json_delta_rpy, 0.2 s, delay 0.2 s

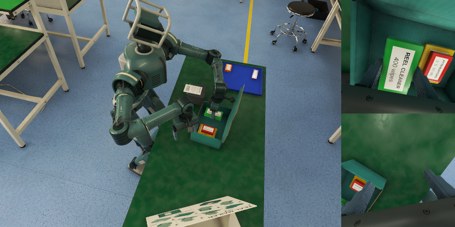R 406 -277 211, 9 0 -100, -64 -77 -6, 100. L 474 30 85, 0 0 -100, 7 -100 0, 58. Base. Camera 623 -988 1215, -26 60 -76, 91 42 3

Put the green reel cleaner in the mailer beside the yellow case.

{"left": {"position": {"x": -1.2, "y": -0.3, "z": -19.1}, "grip": 0.48}}
